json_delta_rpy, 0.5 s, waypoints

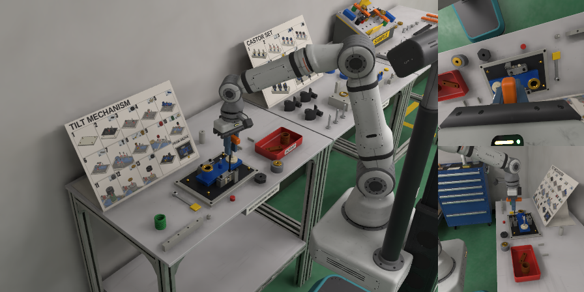R 480 190 142, 0 1 -100, 23 97 1, 17. Camera -320 1263 1081, 51 -64 -57, -78 -62 0

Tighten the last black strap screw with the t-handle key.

{"arm": {"position": {"x": 2.1, "y": -3.9, "z": 0.5}, "rotation": {"roll": -0.5, "pitch": -0.3, "yaw": 68.6}, "grip": 0.00}}
